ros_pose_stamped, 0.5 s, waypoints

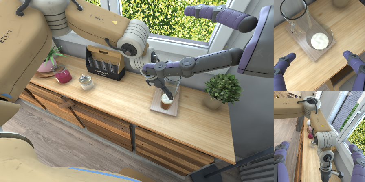R 299 54 513, 27 94 -20, 92 -19 34, 126, tips 0 -74 146, 0 74 147. L 488 75 197, 42 -28 -87, -57 -82 0, 104, tips 0 60 146, 0 -60 146. Camera 92 32 591, 63 28 -73, 40 -92 0
right_pose: {position: {x: 0.2989, y: 0.0543, z: 0.5127}, orientation: {x: -0.526, y: -0.569, z: -0.564, w: 0.286}}
right_gripper: {position: 0.1261}
right_thumb: {thumb_x: 0.0000, thumb_y: -0.0744, thumb_z: 0.1461}
right_index: {index_x: 0.0000, index_y: 0.0736, index_z: 0.1467}
left_pose: {position: {x: 0.4880, y: 0.0752, z: 0.1967}, orientation: {x: 0.922, y: -0.287, z: 0.248, w: 0.074}}
left_gripper: {position: 0.1037}
left_thumb: {thumb_x: 0.0000, thumb_y: 0.0604, thumb_z: 0.1459}
left_index: {index_x: 0.0000, index_y: -0.0600, index_z: 0.1465}

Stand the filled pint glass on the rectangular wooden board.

right_pose: {position: {x: 0.2995, y: 0.0548, z: 0.5125}, orientation: {x: -0.526, y: -0.569, z: -0.564, w: 0.285}}
left_pose: {position: {x: 0.4721, y: 0.0866, z: 0.2062}, orientation: {x: 0.916, y: -0.284, z: 0.270, w: 0.083}}
left_gripper: {position: 0.1036}
left_thumb: {thumb_x: 0.0000, thumb_y: 0.0605, thumb_z: 0.1459}
left_index: {index_x: 0.0000, index_y: -0.0596, index_z: 0.1465}
